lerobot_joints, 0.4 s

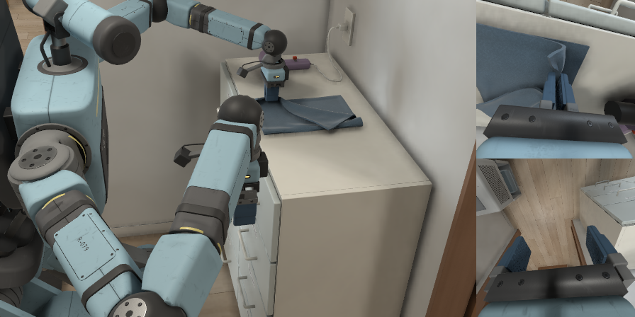R joints 101 71 -79 134 -72 103 -115, 380 -330 1082, 0 0 -100, 0 100 0, 94. L joints 91 57 -98 95 90 -83 38, 620 399 906, 0 0 -100, -1 100 0, 6. Torso joints 212. Camera 216 -1152 1729, 16 82 -55, 98 -18 2
{"right_j1.pos": 101.4, "right_j2.pos": 71.1, "right_j3.pos": -79.4, "right_j4.pos": 134.2, "right_j5.pos": -72.0, "right_j6.pos": 102.5, "right_j7.pos": -114.5, "right_grip.pos": 100, "left_j1.pos": 90.9, "left_j2.pos": 57.1, "left_j3.pos": -98.0, "left_j4.pos": 95.0, "left_j5.pos": 90.0, "left_j6.pos": -82.9, "left_j7.pos": 38.2, "left_grip.pos": 7, "t1.pos": 212.3}

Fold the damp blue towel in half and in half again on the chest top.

{"right_j1.pos": 101.4, "right_j2.pos": 71.1, "right_j3.pos": -79.4, "right_j4.pos": 134.2, "right_j5.pos": -72.0, "right_j6.pos": 102.5, "right_j7.pos": -114.5, "right_grip.pos": 100, "left_j1.pos": 89.4, "left_j2.pos": 58.4, "left_j3.pos": -98.3, "left_j4.pos": 93.9, "left_j5.pos": 89.2, "left_j6.pos": -81.3, "left_j7.pos": 35.9, "left_grip.pos": 48, "t1.pos": 212.3}
